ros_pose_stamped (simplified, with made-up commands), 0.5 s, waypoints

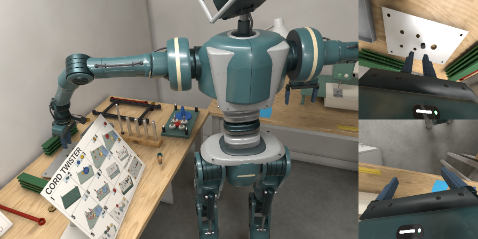R 273 -332 149, 0 0 -100, 0 100 0, 110. L 147 735 97, 4 16 -99, -97 23 0, 24. Base. Camera -903 210 869, 84 2 -55, -3 -100 -7
right_pose: {position: {x: 0.2731, y: -0.3320, z: 0.1493}, orientation: {x: 0.000, y: 1.000, z: 0.000, w: 0.001}}
right_gripper: {position: 0.1100}
left_pose: {position: {x: 0.1475, y: 0.7351, z: 0.0967}, orientation: {x: -0.619, y: 0.781, z: 0.053, w: 0.065}}
left_gripper: {position: 0.0237}
base: {forward: 0.0000, left: 0.0000, turn_left: 0.000}

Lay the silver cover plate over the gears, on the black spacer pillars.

right_pose: {position: {x: 0.2732, y: -0.3321, z: 0.1494}, orientation: {x: 0.000, y: 1.000, z: 0.000, w: 0.001}}
left_pose: {position: {x: 0.1318, y: 0.7401, z: 0.0685}, orientation: {x: -0.619, y: 0.780, z: 0.054, w: 0.069}}
base: {forward: -0.0002, left: 0.0001, turn_left: 0.000}
